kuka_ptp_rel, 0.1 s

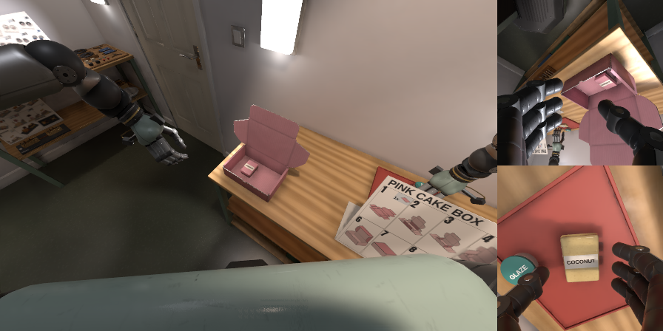R joints 106 83 -131 64 -67 13 -42, 374 -721 892, 0 0 -100, -43 90 0, 71, tips 0 -45 145, 23 44 147, 0 44 147, -23 44 147. L joints 111 58 -107 108 -65 33 -31, 495 194 1091, -7 -50 -86, 100 1 -9, 39, tips 0 30 145, 23 -28 147, 0 -28 146, -23 -28 146. Torso joints 785. Base. Head -4 54. Camera 127 -6 1502, 59 -4 -81, -7 -100 0

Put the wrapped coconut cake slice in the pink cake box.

R: PTP_REL {A1 -1.80, A2 -1.20, A3 -0.18, A4 -0.11, A5 1.81, A6 0.90, A7 1.47}
R: GRIP(71.0)
L: PTP_REL {A1 -0.02, A2 -0.07, A3 -0.02, A4 -0.11, A5 0.00, A6 0.03, A7 -0.04}
L: GRIP(39.7)
